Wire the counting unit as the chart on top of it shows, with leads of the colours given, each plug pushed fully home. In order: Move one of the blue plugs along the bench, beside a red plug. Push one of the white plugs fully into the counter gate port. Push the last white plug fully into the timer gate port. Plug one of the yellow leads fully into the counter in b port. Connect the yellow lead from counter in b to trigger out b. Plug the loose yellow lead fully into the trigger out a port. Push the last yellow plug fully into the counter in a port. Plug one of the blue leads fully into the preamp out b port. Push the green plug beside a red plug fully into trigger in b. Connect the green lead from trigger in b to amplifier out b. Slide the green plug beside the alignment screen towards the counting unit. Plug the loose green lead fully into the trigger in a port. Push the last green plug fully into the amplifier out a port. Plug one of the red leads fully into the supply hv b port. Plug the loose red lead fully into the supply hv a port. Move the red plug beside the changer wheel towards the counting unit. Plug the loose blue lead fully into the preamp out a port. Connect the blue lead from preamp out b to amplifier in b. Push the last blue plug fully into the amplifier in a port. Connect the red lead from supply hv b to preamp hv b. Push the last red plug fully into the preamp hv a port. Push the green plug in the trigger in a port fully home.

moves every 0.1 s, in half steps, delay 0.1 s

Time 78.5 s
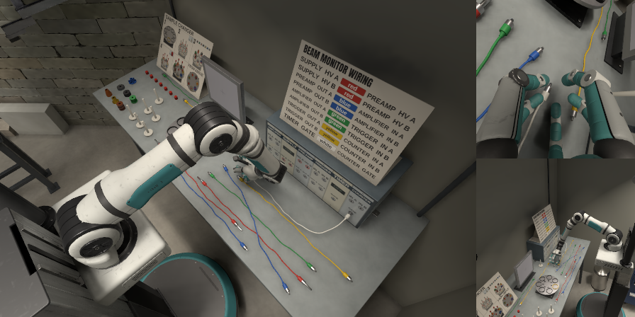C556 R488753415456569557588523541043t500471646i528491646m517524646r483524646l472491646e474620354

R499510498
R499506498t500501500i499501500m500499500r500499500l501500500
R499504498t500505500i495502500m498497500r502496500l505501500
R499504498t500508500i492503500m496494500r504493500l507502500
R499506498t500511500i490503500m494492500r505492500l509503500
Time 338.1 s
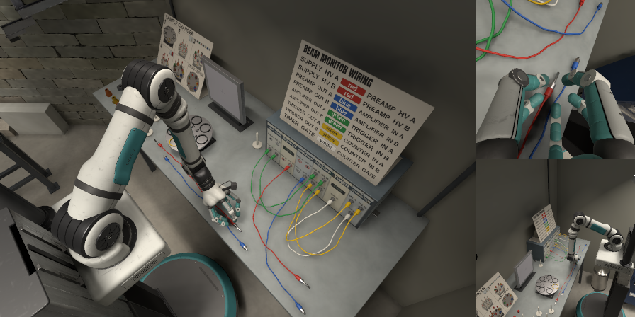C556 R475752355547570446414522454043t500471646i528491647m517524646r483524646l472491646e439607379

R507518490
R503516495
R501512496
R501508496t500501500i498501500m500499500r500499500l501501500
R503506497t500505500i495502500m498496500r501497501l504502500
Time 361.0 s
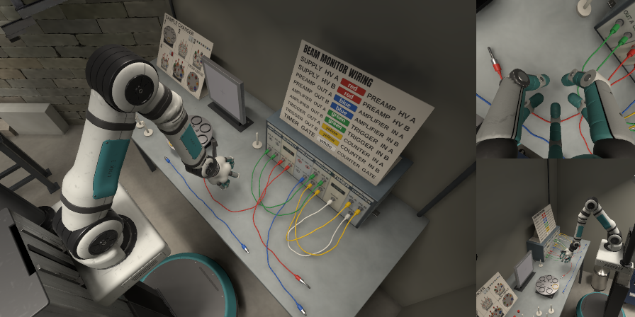C556 R472735394526589539557519420042t500471647i528491646m517524647r483523646l472491647e441580352

R519500465501536504500
R519500465501536504500
R519500463501536502500
R516502462501536502500
R516502462501536502500
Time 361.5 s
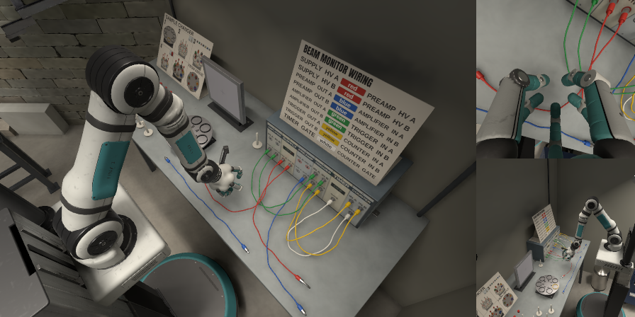C556 R478735384534589529525521406042t500471647i528491646m517524647r483523646l472491647e441580350

R514502461501538502500
R512500461501538502500
R510500462500536500500
R510502462499536498500
R509506460499536498500
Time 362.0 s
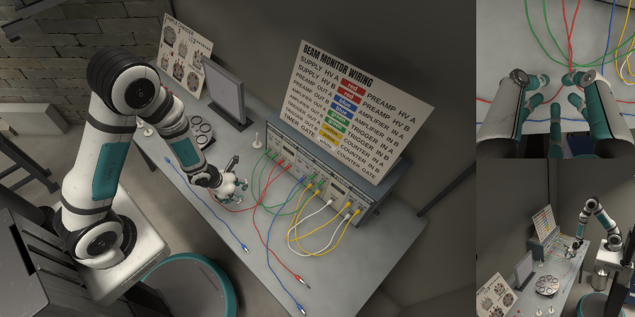C556 R481736374541590517491522403042t500471647i528491646m517524647r483523646l472491647e442580350

R507508459499536498500
R505508459499536498500
R503508460497536497500
R501508458496536495500
R499510461496536493500
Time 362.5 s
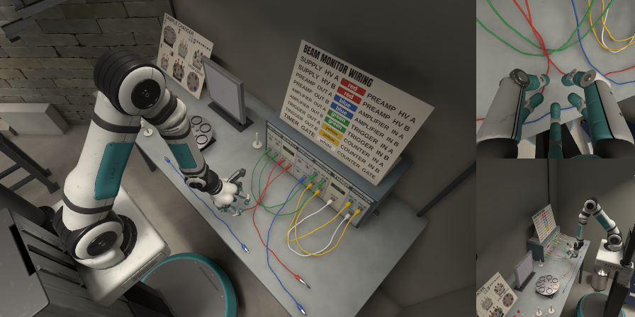C556 R483739362546589499456522413042t500471647i528491646m517524647r483523646l472491647e444582352

R499512461494536493500
R497512461492534494500
R495512462491534492500
R493514462489534491500
R492516465488534489500
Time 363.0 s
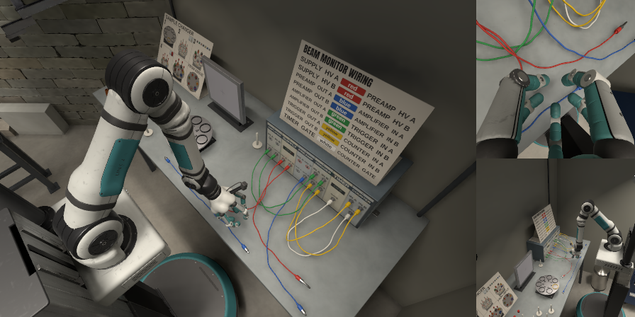C556 R482742352548585479433520428042t500471647i528491646m517524647r483523646l472491647e445587357

R489518470487532489500
R487520470487532489500
R486520473486530487500
R487520477484530488500
R487520483487526489500
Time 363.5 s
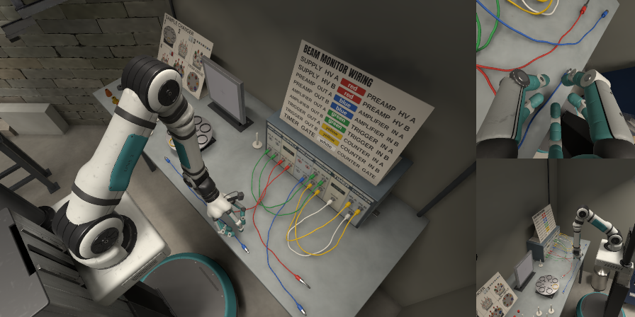C556 R479748344546574452416521451042t500471647i528491646m517524647r483523646l472491647e446600369

R490516486489522491500
R493508491492512494500
hold
hold
hold
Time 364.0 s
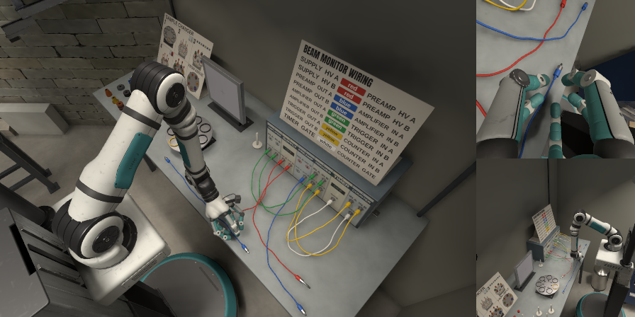C556 R477750342545569443412522458042t500471647i528491646m517524647r483523646l472491647e446605373

R512502482
R524504468
R529506463
R529506463502500499500
R527504463
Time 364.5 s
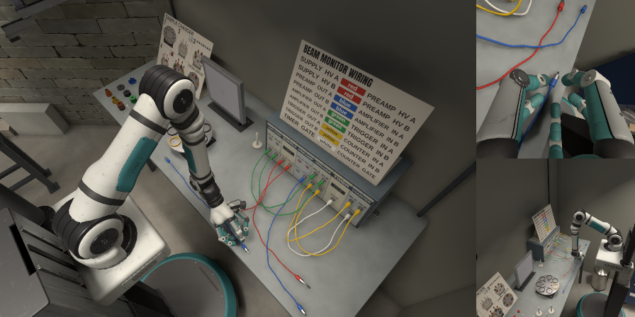C556 R482751336544569443412522458042t500471647i528491646m517524647r483523646l472491647e452606370

R524504466
R518508474
R512516482
R507518490
R504516493
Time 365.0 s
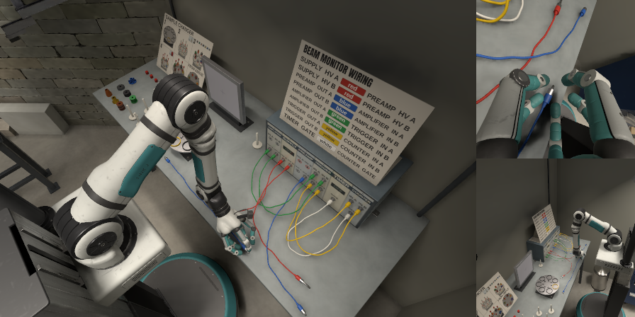C556 R487754329544569443412522458042t500471647i528491646m517524647r483523646l472491647e459608365

R501512496
R498508499t500502500i499501500m499498500r501499500l502500500
R498506499t500506500i495502500m497496500r503497500l505501500
R499506498t500509500i492503500m495493500r504494501l507503501
R501506498t500511500i490503500m493491500r504492501l508504501
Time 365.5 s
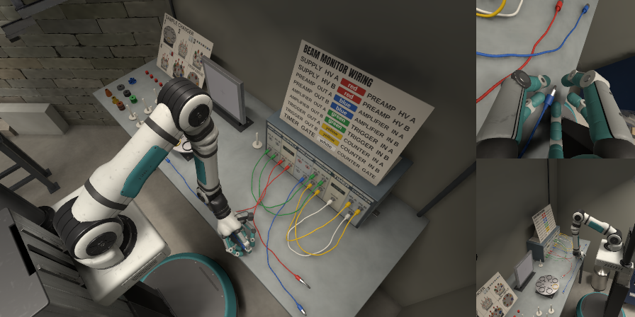C556 R487757329544569443412522458033t500476647i524492647m515521647r487520646l478491646e461612365

R501506498t500506500i495501500m497495500r501497501l503502501
R499506498t500504500i495502500m496495500r498500500l504503500
Rt500502499i498501499m498498499r500497499l502503499
Rt500504498i495502497m496495497r501494498l505504497
Rr501494498l504504497
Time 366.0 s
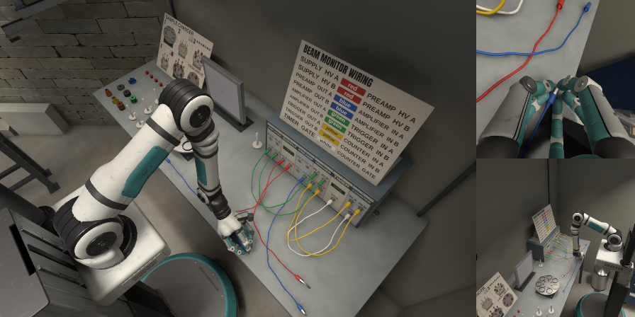C556 R487758329545569443412522458019t500483647i517495646m510514647r491517646l484492647e461613366

R501498496t500505498i493502497m496494496r502491497l507505496
R501488496t500507497i491503496m494492495r505488495l511507494
R499478496t500505498i493502497m496495497r503490496l509507495
R499468498t500505497i493502496m496494496r504488494l511508494
R499462498t500505497i493502496r504487493l511508493
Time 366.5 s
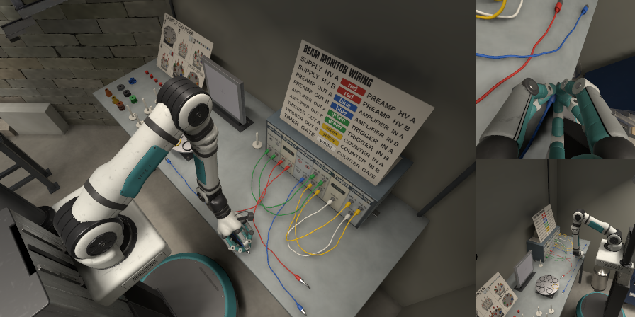C556 R487754329545569443412522458008t500489644i511496643m505508643r495515645l487492645e460609364

R499456498t500506497i492503496m496494496r504486493l512508493
R504452501502500499500
R532448516508490498500i493503496
R562448526513480494500
R580454517515476494500
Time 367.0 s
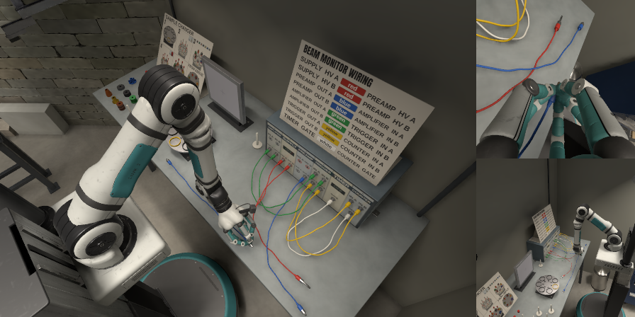C556 R492743332548571449415525454007t500490644i510496643m505507642r495515645l488492645e456598359

R589462499515478494500
R589474483513476496500
R582484473510474497500
R568490470506472500500
R556494478504468501500
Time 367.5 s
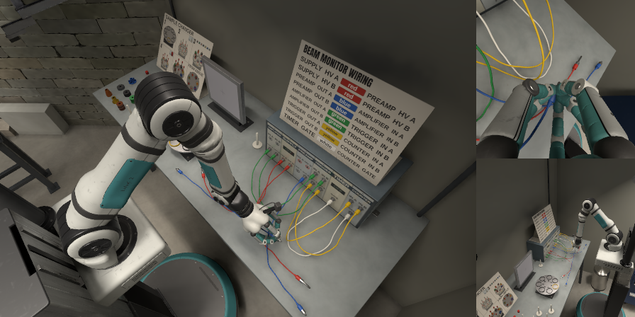C556 R517735329561574471429534438007t500490644i510497643m505507642r495515645l488492645e461589338

R543496492502466501500
R529500506501466502500
R519502522501466502500
R509502533499466504500
R506502542499464502500
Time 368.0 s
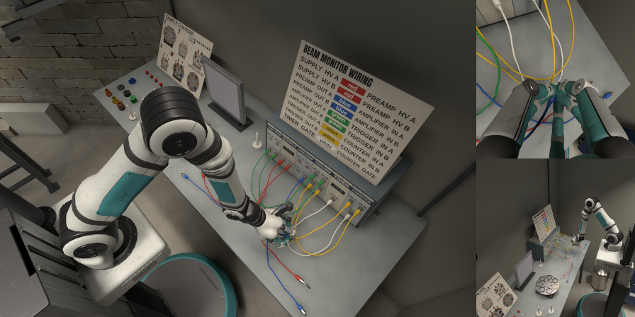C556 R525735332564576490449533420007t500490644i510497643m505507642r495515645l488492645e464588331

R504504549501464502500
R502504558501466502500
R502502564498464501500
R501504568498464501500
R501504568498466501500
